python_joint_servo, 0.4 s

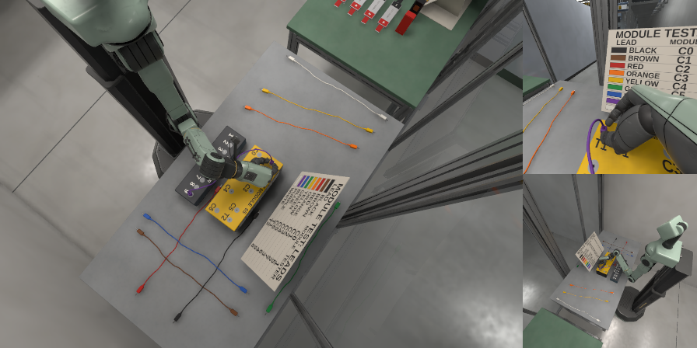R joints 17 2 128 42 -96 9, 514 62 130, -5 59 -80, 100 8 0, 4, tips 20 41 148, 22 74 151, 8 55 75, -13 53 66. Torso joints 656. Base. Camera 682 -191 1289, -14 17 -98, 76 65 0
arm.servo_j([0.299, 0.032, 2.228, 0.732, -1.681, 0.153])
arm.gripper.move(0.004)
arm.move_thumb(0.020, 0.041, 0.148)
arm.move_index(0.022, 0.074, 0.151)
arm.move_middle(0.008, 0.055, 0.075)
arm.move_ring(-0.013, 0.053, 0.066)
torso.move(0.656)
base.move(0.000, 0.000, 0.000)

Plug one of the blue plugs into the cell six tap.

arm.servo_j([0.337, 0.082, 2.256, 0.762, -1.758, 0.186])
arm.gripper.move(0.012)
arm.move_thumb(0.019, 0.035, 0.148)
arm.move_index(0.021, 0.079, 0.150)
arm.move_middle(0.008, 0.053, 0.087)
arm.move_ring(-0.013, 0.048, 0.078)
